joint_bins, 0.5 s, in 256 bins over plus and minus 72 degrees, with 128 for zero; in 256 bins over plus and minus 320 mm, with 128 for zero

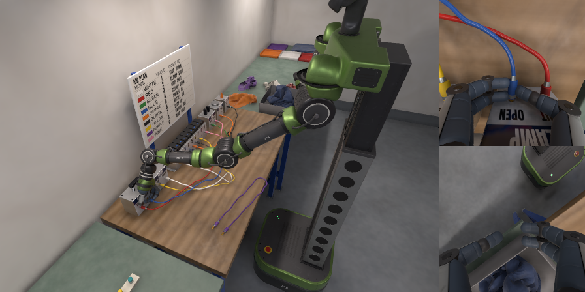R joints 68 6 114 -38 -100 -141, 154 -622 103, -14 10 -98, 57 82 0, 27, tips 0 -22 129, 12 21 131, -12 21 130. L joints 15 45 41 -40 -76 -102, 694 460 37, 0 1 -100, 5 100 1, 7, tips 0 13 128, 12 -12 130, -12 -11 130. Torso joints 633. Base. Camera 56 1011 969, 34 -71 -62, -91 -41 -3

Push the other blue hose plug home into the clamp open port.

128 128 128 128 128 128 55 128 128 128 128 128 128 128 128 128 129 122 139 129 125 124 28 128 132 129 128 124 129 128 125 129 128 128 128 128
